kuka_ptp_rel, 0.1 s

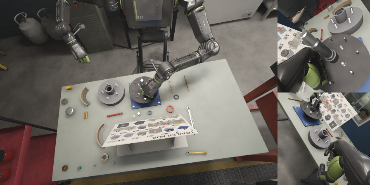R joints 84 109 -90 122 108 -51 -34, 320 -402 1014, 1 -1 -100, 77 64 0, 15, tips 17 26 106, 17 68 108, 6 44 74, -10 40 66, -21 39 60. L joints 56 28 -64 96 56 -64 9, 500 18 923, -2 0 -100, -63 78 1, 1, tips 18 -35 106, 18 -59 107, 7 -43 68, -10 -40 60, -21 -40 54. Torso joints 473. Base. Camera 857 76 1761, -39 -14 -91, -9 99 -11

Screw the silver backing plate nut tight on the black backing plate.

R: GRIP(14.2)
L: PTP_REL {A1 0.49, A2 -0.43, A3 0.17, A4 -1.73, A5 3.39, A6 -0.44, A7 -5.35}
L: GRIP(0.0)
L: SET_thumb({thumb_x -0.1, thumb_y 4.2, thumb_z 2.9})
L: SET_index({index_x -1.0, index_y -3.8, index_z 1.9})
